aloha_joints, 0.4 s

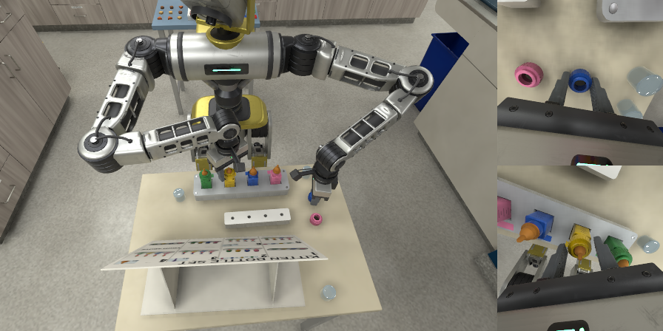R joints 79 17 -91 124 -101 92 72, 271 -7 930, 0 0 -100, 57 -82 0, 46. L joints 86 67 -113 125 -107 69 -42, 327 267 855, 0 0 -100, -98 21 0, 35. Torso joints 433. Base. Camera 747 8 1614, -59 6 -81, 7 100 2
[1.508, 1.177, -1.977, 2.178, -1.869, 1.212, -0.727, 0.32, 1.380, 0.289, -1.591, 2.156, -1.765, 1.613, 1.265, 0.42, 0.433, 0.000, 0.000, 0.000]

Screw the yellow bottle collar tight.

[1.509, 1.178, -1.977, 2.178, -1.869, 1.212, -0.726, 0.24, 1.431, 0.288, -1.632, 2.155, -1.735, 1.562, 0.370, 0.42, 0.433, 0.000, 0.000, 0.000]
